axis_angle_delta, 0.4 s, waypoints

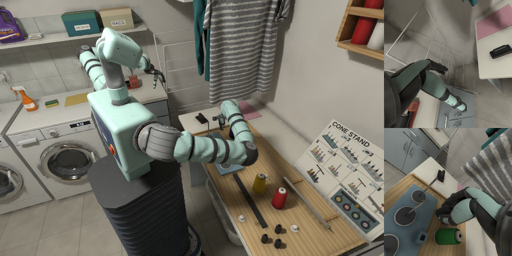R 490 -36 163, 0 -1 -100, 52 85 0, 15, tips 13 25 105, 21 53 105, 6 52 105. L 382 442 290, 0 0 -100, -94 -34 0, 81, tips 13 10 103, 18 -89 104, 3 -90 105. Base. Camera -172 -702 861, 45 66 -60, 80 -60 -6

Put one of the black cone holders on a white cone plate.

right position: -2.6 8.6 3.1; rotation: 0.13 0.02 0.99 2.7; gripper: 0.1; thumb: 0.1 0.9 -0.2; index: -0.1 -0.5 -0.1; middle: 0.0 -0.3 -0.1
left position: 0.0 0.1 0.0; thumb: 0.0 0.0 0.0
